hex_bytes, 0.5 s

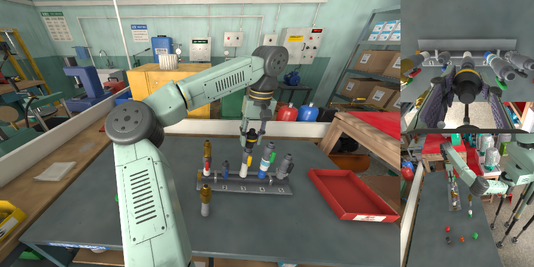R 176 290 416, 0 100 0, 100 0 -6, 39. Base. Camera 517, 0 54 84, 100 0 0

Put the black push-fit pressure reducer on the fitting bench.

8037FD78B800800800C0B800800800
